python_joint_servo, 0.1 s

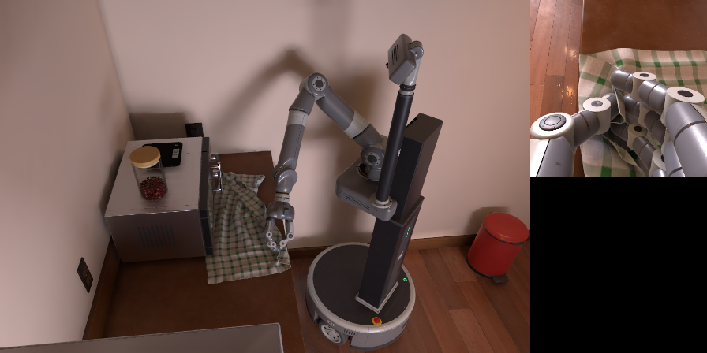R joints -10 48 64 123 -18 9 23, 162 562 956, -35 61 -71, 74 64 18, 0, tips 0 -8 175, 30 0 176, 0 13 180, -30 2 178. Torso joints 754. Camera -479 1373 2166, 50 -58 -64, -77 -64 -1
arm.servo_j([-0.176, 0.834, 1.123, 2.150, -0.318, 0.161, 0.405])
arm.gripper.move(0.000)
arm.move_thumb(0.000, -0.008, 0.175)
arm.move_index(0.030, 0.000, 0.176)
arm.move_middle(0.000, 0.013, 0.180)
arm.move_ring(-0.030, 0.002, 0.178)
torso.move(0.754)

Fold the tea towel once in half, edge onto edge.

arm.servo_j([-0.172, 0.834, 1.125, 2.164, -0.314, 0.155, 0.409])
arm.move_thumb(0.000, 0.001, 0.171)
arm.move_index(0.030, 0.001, 0.176)
arm.move_middle(0.000, 0.001, 0.175)
arm.move_ring(-0.030, -0.002, 0.176)
